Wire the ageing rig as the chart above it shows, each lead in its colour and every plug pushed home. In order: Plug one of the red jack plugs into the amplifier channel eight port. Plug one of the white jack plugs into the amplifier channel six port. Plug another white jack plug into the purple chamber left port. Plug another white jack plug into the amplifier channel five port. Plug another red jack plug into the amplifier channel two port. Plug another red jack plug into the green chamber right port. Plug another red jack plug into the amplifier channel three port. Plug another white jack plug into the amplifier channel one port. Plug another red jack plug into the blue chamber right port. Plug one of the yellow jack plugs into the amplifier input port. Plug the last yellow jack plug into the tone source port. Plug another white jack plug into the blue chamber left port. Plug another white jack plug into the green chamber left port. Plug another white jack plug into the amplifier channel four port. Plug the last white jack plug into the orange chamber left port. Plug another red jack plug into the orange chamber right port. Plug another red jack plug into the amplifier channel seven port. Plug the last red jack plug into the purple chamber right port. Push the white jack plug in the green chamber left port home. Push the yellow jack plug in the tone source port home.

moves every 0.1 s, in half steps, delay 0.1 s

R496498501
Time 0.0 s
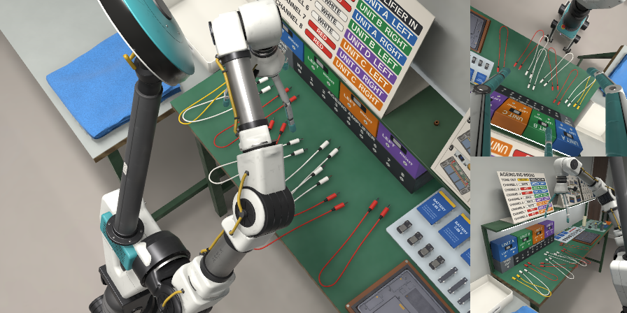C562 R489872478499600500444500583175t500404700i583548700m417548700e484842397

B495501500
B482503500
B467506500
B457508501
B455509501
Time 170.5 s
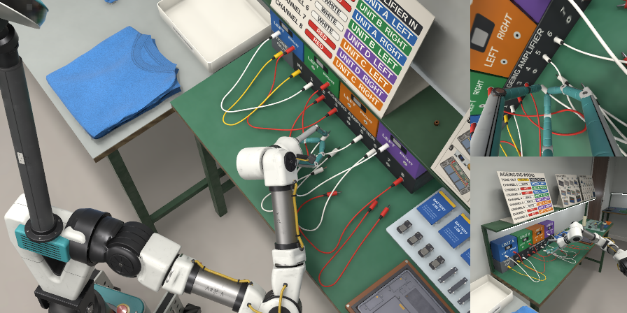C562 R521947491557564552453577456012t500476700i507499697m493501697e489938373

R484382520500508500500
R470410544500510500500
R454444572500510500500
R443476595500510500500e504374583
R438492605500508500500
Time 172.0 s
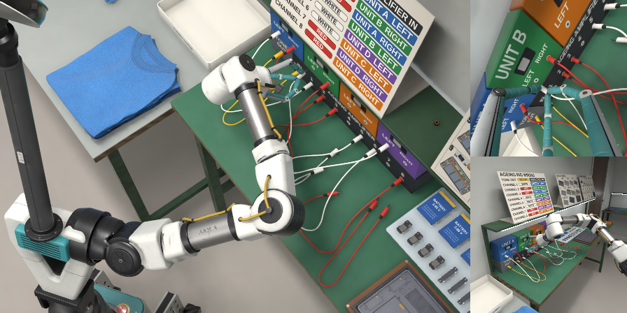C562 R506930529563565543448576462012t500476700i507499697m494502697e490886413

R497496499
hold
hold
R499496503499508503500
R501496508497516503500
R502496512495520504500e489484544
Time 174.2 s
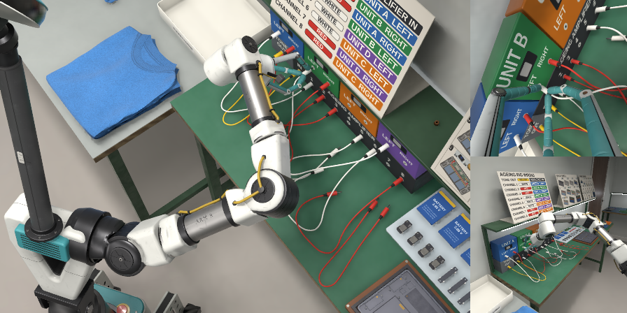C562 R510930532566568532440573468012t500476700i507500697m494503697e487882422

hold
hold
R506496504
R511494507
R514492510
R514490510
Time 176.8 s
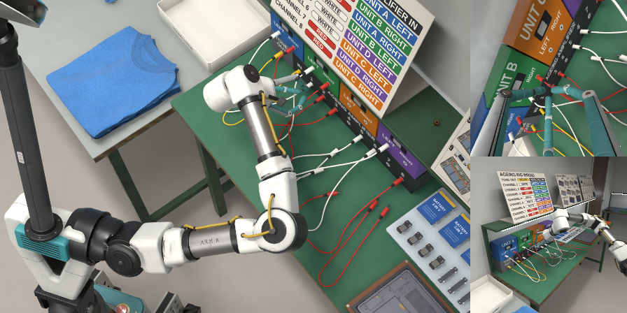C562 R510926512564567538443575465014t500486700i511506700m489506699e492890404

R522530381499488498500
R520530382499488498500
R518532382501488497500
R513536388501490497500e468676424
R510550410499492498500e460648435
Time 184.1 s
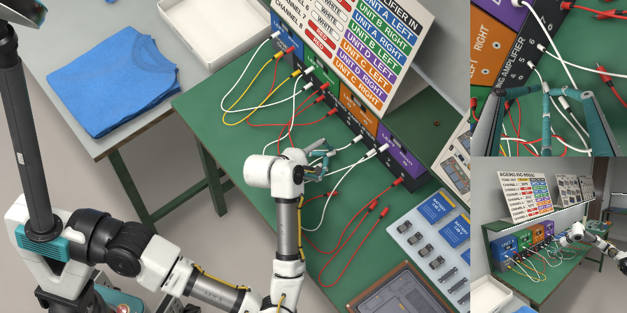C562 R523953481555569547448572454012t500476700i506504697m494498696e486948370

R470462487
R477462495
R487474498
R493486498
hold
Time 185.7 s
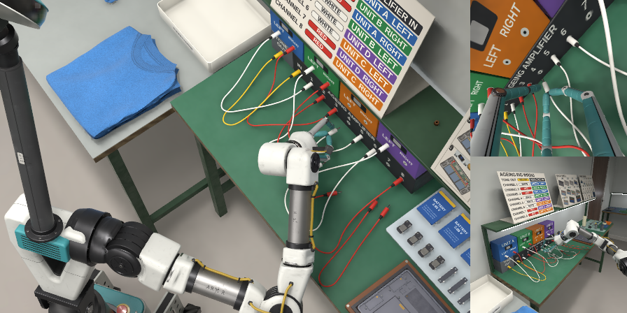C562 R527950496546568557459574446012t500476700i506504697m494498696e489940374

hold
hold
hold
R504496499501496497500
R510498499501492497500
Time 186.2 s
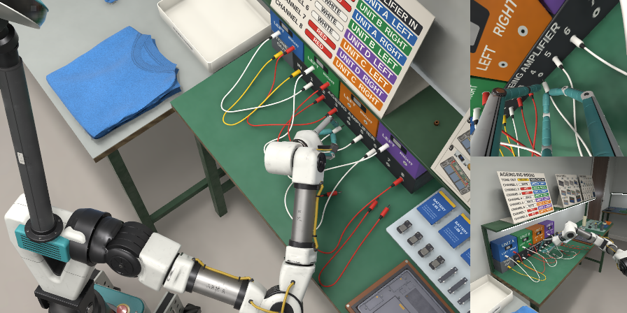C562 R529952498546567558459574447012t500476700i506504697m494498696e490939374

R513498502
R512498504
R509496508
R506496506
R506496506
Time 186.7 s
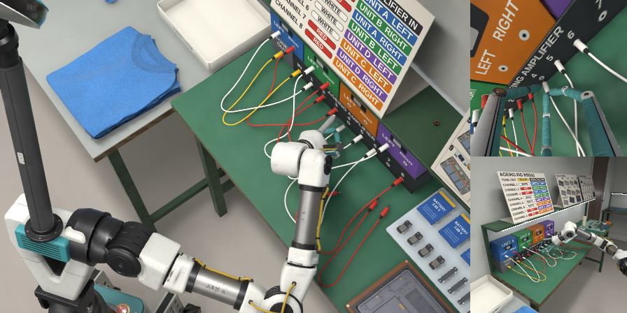C562 R532952499544567560462575445012t500476700i506504697m494498696e489940374

R506494506
hold
R503494501
hold
hold
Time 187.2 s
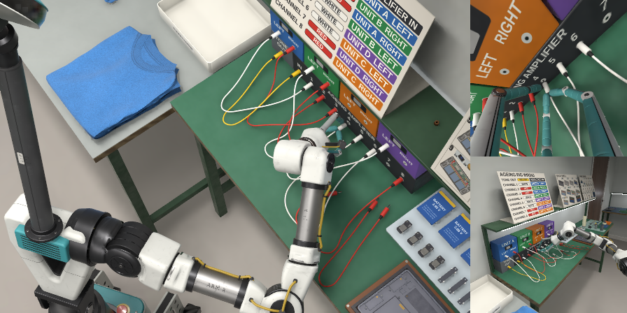C562 R533952500544567560462575445013t500476700i505505697m493498697e490938375

R498496501500510500500
R496496501500522500500
R494496502500530500500
R494496502500534500500
R494496502500534500500
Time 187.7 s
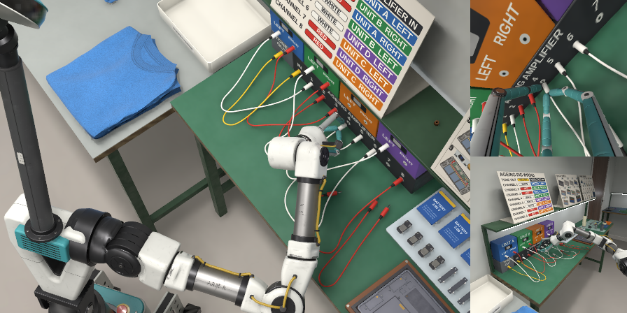C562 R533952500550567555456574449013t500476700i505505697m493499697e491935376

R495496504499532498500
hold
hold
R501498497500504500500
hold
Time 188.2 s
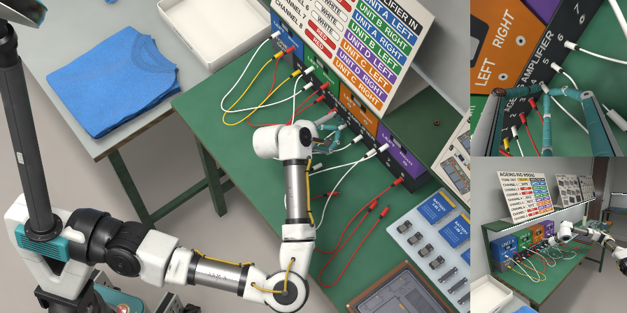C562 R533952500559567545448575458013t500476700i506504697m493500697e493925380

hold
R507496502
R513494506
R516492511
R516490511
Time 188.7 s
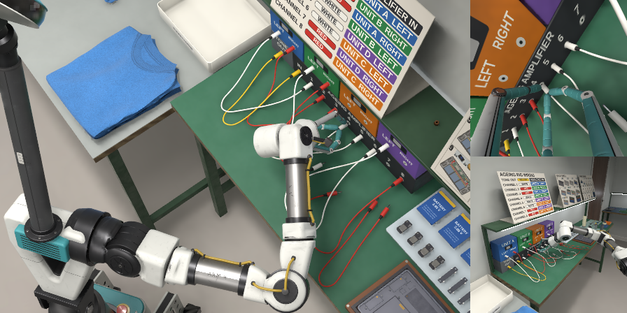C562 R534951501559567545448574458013t500476700i506504697m493502697e493924381

R519490513m516494494
R521490512i485492493m516491493
Rm516490493
Ri485490493m516488493
R501500497i485488493m516486493
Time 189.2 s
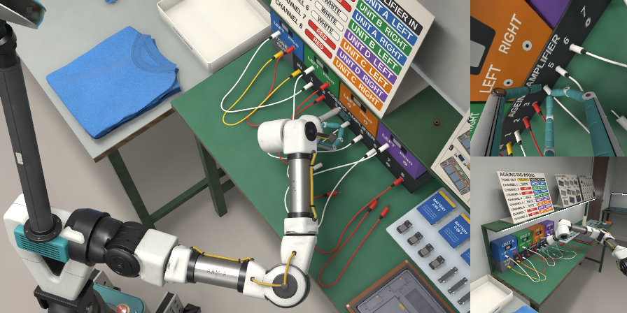C562 R536950502559567544447574458017t500476700i506508698m493507697e494920382

R493506492
R493506492
hold
hold
hold
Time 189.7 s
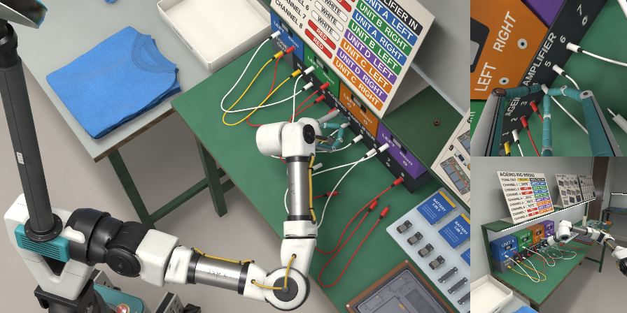C562 R535951501559567545448574458012t500476700i505501696m492500697e494923381

Rt500504499i505505503m497506502
R497494499t500506499
R487484492t500505500
R470474478500502500500t500504500
R448462458502506499500t500504501m499501501
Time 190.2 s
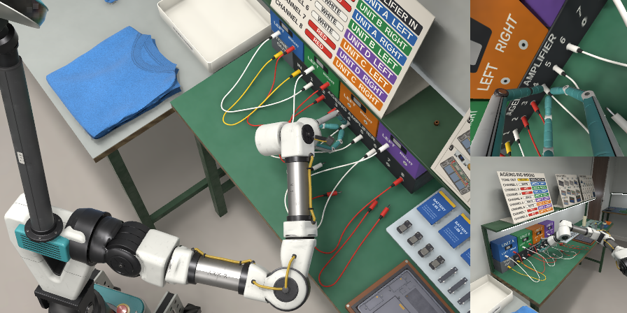C562 R534950501560567544448574459015t500481699i509506699m490506699e494923381

R431460439502510499500t500505500
R420466423501514497500t500503499i497498499m504498499e491538480
R417472416501518497500t500502500i502501500m500501500
R421476415499518498500m499501500
R424478416499518498500
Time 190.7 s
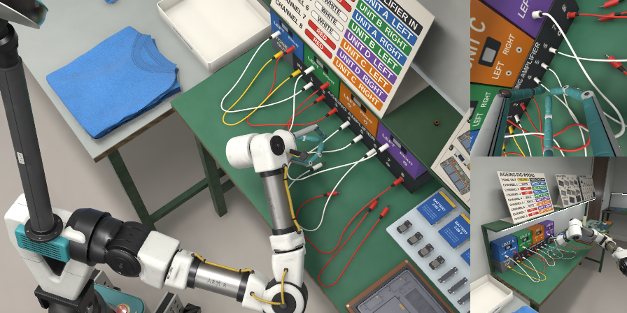C562 R519943486565565540445576465011t500486699i509506699m490506699e492930377

R430486424500514500500
R436494433500512500500
R451504449
R465510465
R481508481
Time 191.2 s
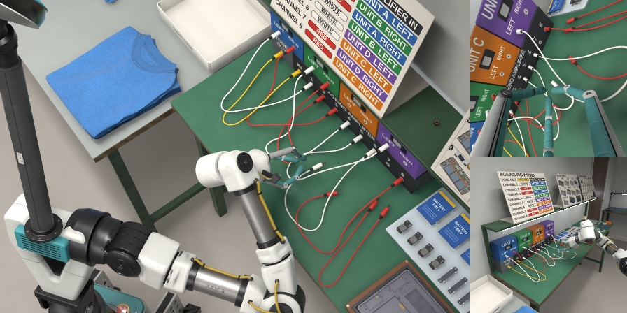C562 R505942471568564535443577470014t500487700i511507699m489507699e491937375

R489504491
R495498497
hold
hold
R515506508
R534516518
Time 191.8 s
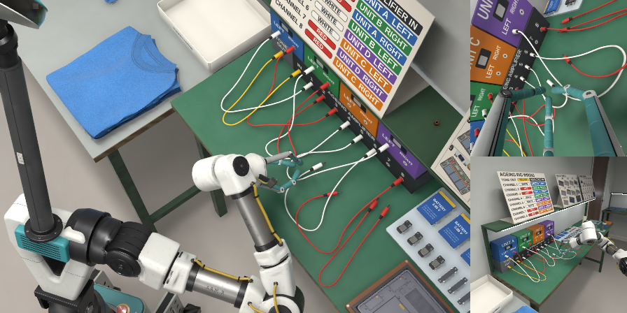C562 R504943469568565534443576470014t500487700i511507699m489507699e490939375

R547528527
R547536527e490520489
R534544520e488528483
R521550512e485534480
R508546506
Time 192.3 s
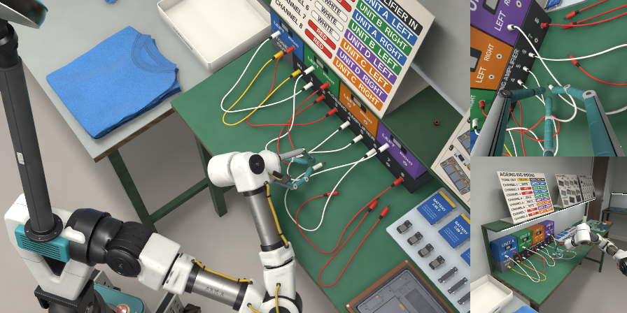C562 R512949474568565534442576470014t500487700i511507699m489507699e489942373

R503536501
R498520501
R497508499
Ri500502501
hold
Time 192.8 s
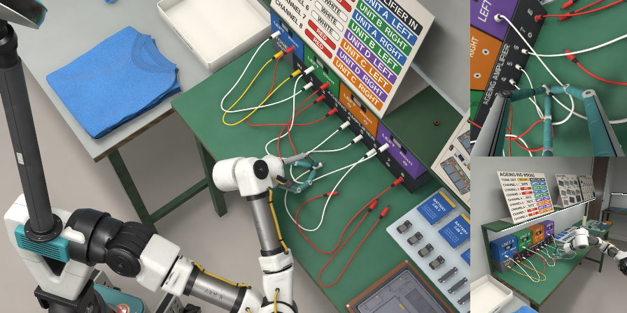C562 R514957475568565534443576470012t500487700i511504699m489504699e487946371

Ri500504501m499504501
hold
Ri501505502m499505502
Rt500489500i487495496m514495496
Ri477490490m523490490
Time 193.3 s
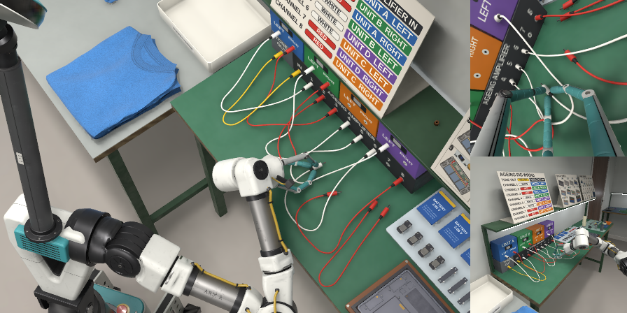C562 R514957475568564534443576470012t500486700i511504699m489504699e487946371

Ri480491491m520491491
Ri482496493m517496493
Ri484500495m516501495
hold
hold
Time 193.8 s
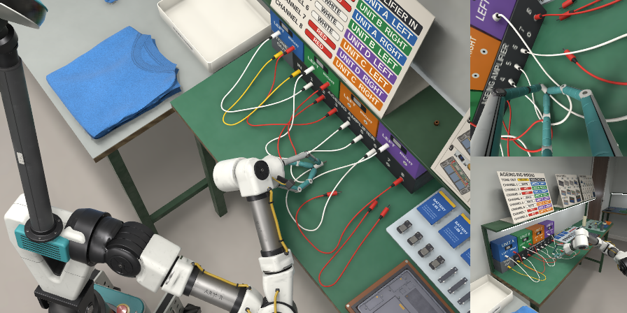C562 R515958475568565534443576470013t500476700i507499697m493500697e487946371

hold
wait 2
R499476504499498498500
R502452512
R511424532500492500500
R520408554500488500500
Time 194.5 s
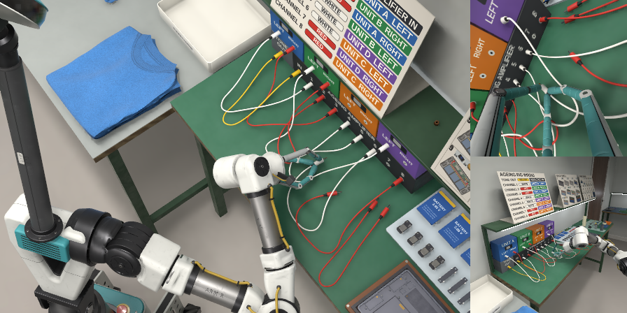C562 R515953476568564535443576469013t500476700i507500697m493501697e488944372

R530404570500484500500
R532408576502482499500
R535422573502484499500
R536436564502488499500
R535458549
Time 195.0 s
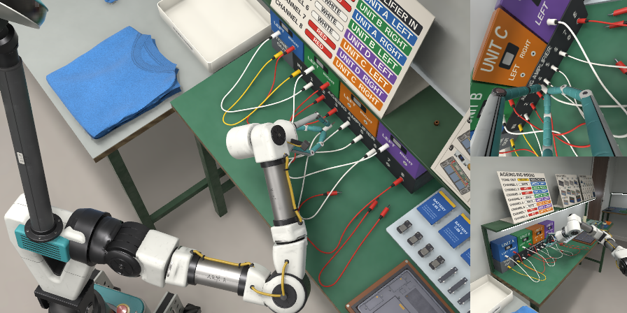C562 R522934492563565542447576463012t500476700i507500697m493501697e493923380

R533476535
R521490520
hold
hold
hold
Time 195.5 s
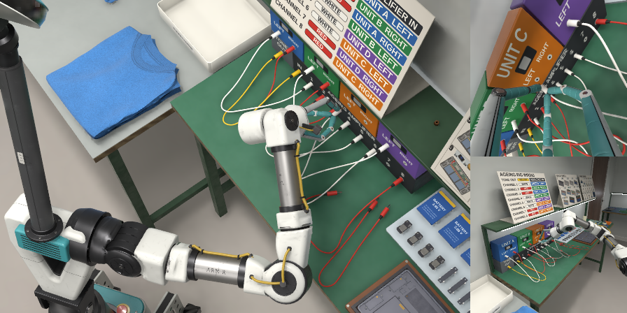C562 R528930499563565544448576462012t500476700i507500697m493501697e494914384

R504494501499504503500
R513494506497508503500
R516494509497508503500
R514496510
R511496507
R508498506
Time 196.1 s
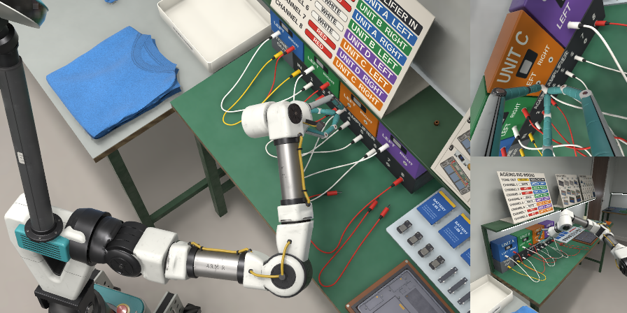C562 R531930500563566540445575463012t500476700i507500697m493501697e494909386

R506496506500500500500
R506494506
R506494504
hold
hold
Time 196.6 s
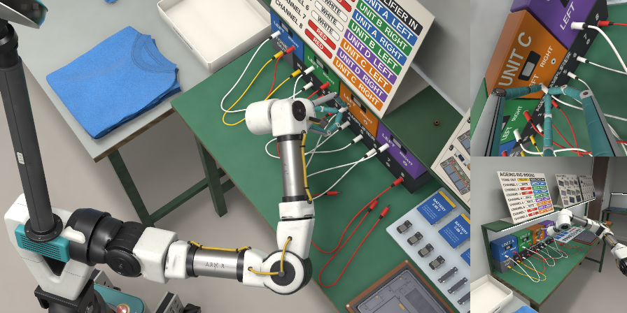C562 R533930501563567540445574463013t500476700i507501698m493503698e494908387

hold
R504494505
R509494509
R515492512
R515492512
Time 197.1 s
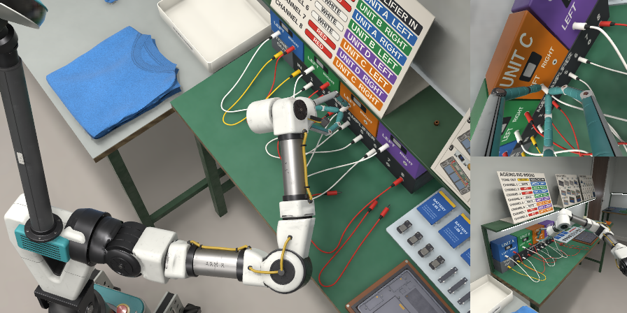C562 R533929502563567540444574463013t500476700i507503698m493504698e494907387

R516490511
R517492513m515493494
R514494510i483491494
R510496505i483489493m515490494
R502502499t500498500
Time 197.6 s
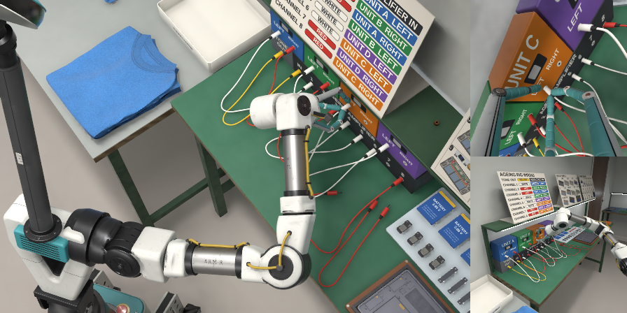C562 R535928503562567540444574462017t500477700i508508698m494509698e494905389

R494508494t500497500
R492508494t500498500
hold
R497498499
hold
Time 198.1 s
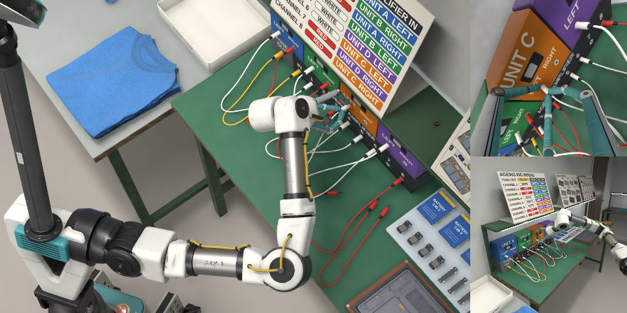C562 R534930503563567540444574463014t500474700i507502698m493503698e494907388

hold
Rt500506500i502504502m497503502
R497494497t500511500
R485482488500502500500t500504500i501503501m499502501
R470470474500506500500t500505497i488495495m511494495
R455468447500516500500t500504500i503502500m498502500
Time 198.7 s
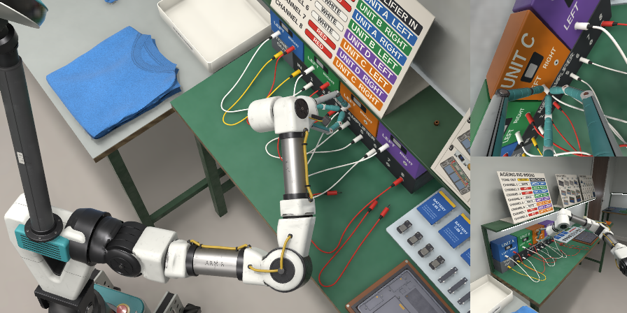C562 R534929502563567540444574463012t500483700i509505699m491505699e494907388

R448480425499528498500i505503501
R448504414501538497500
R450522413501542497500
R453534416499544498500
R456536420499544498500
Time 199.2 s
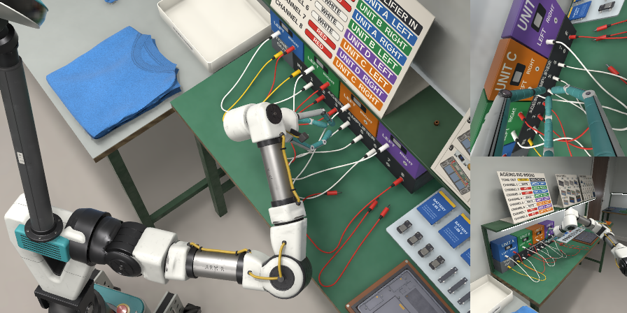C562 R524927486571566527439575476013t500486700i511506699m489506699e494909385

R465530438497534499500
R475520456498524501500
R484514470498516501500
R483512474500514500500
R484512476500512500500e495488491
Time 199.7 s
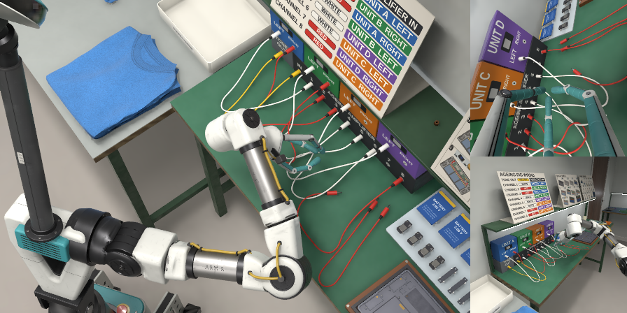C562 R518934472575565509436576491013t500487700i511506699m489507699e494909385

R485510473500512500500e492478490
R484510470500514500500e491470484
R477520455500518500500e487464479
R470528442500520500500e483462474
R470524442500516500500e487480466
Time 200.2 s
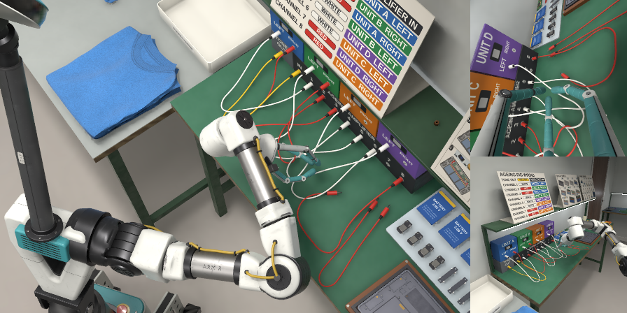C562 R514937465576565501435576498013t500487700i511506699m489507699e492903383

R476518453e489494468
R485512473e494502481
hold
hold
hold
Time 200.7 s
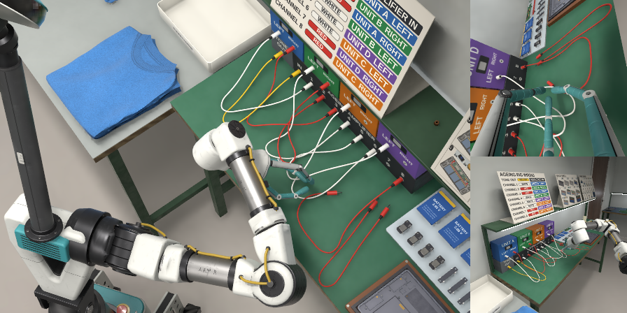C562 R510942456576564496436576502013t500487700i511506699m489507699e490900377

hold
R519496500500498500500t500498500i502502500m497501500e490490482
R542496499499496503500e477468463
R560496497500496506500t500498500m498501500e463442451
R566498497501496508500i501500500e463444453
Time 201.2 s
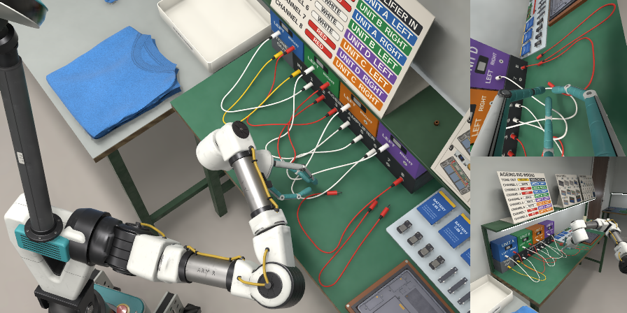C562 R513942456576565496435576501017t500485700i513508699m487507699e488897374

R568500496503496508500
R566506495502494506500
R556522496501496504500
R543538496
R528552497
